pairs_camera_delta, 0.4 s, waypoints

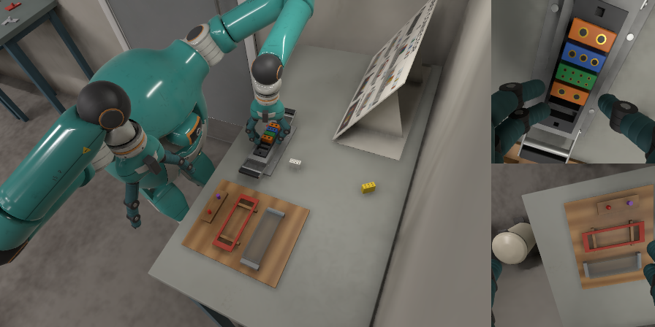R -166 57 666, 15 59 79, 58 -70 41, 126, tips 0 -75 146, 12 74 147, -12 74 147. L 64 -72 972, 6 64 76, 98 11 -17, 45, tips 0 31 145, 12 -33 147, -12 -28 146. Base. Camera 793, -15 -60 -79

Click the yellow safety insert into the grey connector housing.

L: position x=+9 y=-18 z=-41 rotation rx=-0.1 ry=-0.8 rz=-1.6 grip=+6 thumb thumb_x=+0 thumb_y=+3 thumb_z=+0 index index_x=+0 index_y=-1 index_z=+0 middle middle_x=+0 middle_y=-5 middle_z=+0
